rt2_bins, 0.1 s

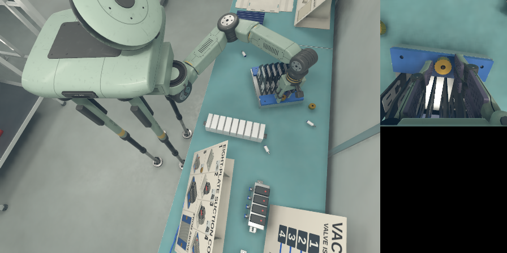R 721 22 75, 0 0 -100, -96 -29 0, 38. Base. Camera 435 -503 947, -15 37 -91, 99 8 -13

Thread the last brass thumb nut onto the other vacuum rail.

0 128 128 131 128 128 128 161 128 128 128
